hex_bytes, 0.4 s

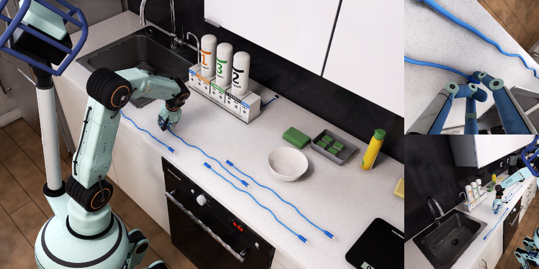R -153 1153 1210, -24 94 25, -67 -35 66, 14, tips 0 20 116, 11 4 150, -13 5 151. Base. Camera 2080, 0 71 71, 100 0 0

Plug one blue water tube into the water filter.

8008008007FA806806FF480080080E81485F801800800800800800800
